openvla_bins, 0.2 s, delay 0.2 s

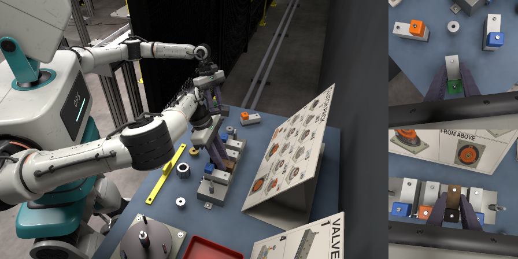R 99 112 888, 42 77 48, -39 63 -67, 30. L 100 -79 1155, 26 91 34, -85 38 -37, 30. Base. Camera 1606, -4 -74 -67

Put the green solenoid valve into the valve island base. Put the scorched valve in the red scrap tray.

128 120 121 128 128 128 0 127 113 114 128 127 127 0 128 128 128
